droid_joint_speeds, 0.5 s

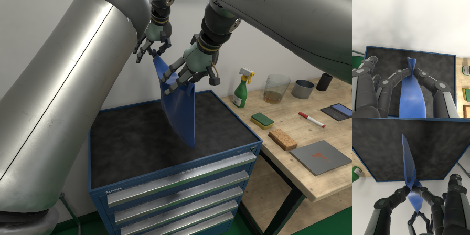R joints 118 -18 -97 40 -68 25 18, 646 233 1256, 30 40 -87, -78 63 3, 1, tips 0 -11 145, 23 87 141, 0 8 147, -23 78 145. L joints 125 -2 136 44 41 53 -21, 784 431 1273, 34 34 -88, 73 -69 1, 1, tips 0 13 144, 23 -78 145, 0 -6 146, -23 -77 145. Torso joints 790. Camera 136 39 1531, 72 34 -61, 43 -90 0

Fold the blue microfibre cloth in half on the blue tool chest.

[0.01, 0.07, 0.08, 0.31, 0.08, -0.17, 0.25, 1.00, 0.000, 0.000, 0.000, 0.000, 0.000, 0.000, 0.000, 0.000, 0.000, 0.000, 0.000, 0.000, -0.02, -0.02, -0.14, 0.17, -0.01, -0.24, -0.08, 1.00, 0.000, 0.000, 0.000, 0.000, 0.000, 0.000, 0.000, 0.000, 0.000, 0.000, 0.000, 0.000, 0.000]
